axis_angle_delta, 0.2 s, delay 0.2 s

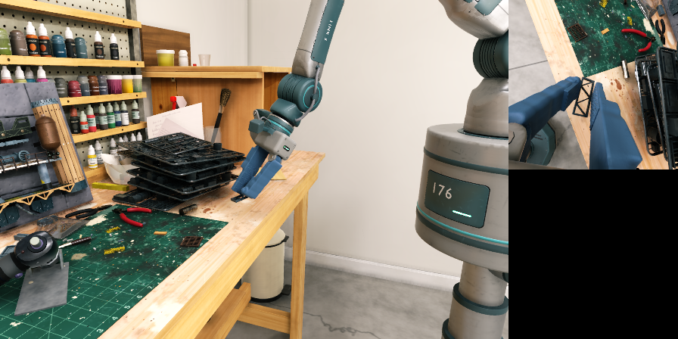R 574 -205 68, 56 -1 -83, 14 -98 11, 22. Camera 853 500 316, -39 -88 -26, -91 40 0

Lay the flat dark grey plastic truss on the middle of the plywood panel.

position: -8.0 -7.1 0.1; rotation: 0.19 0.06 -0.98 8.7; gripper: 1.7
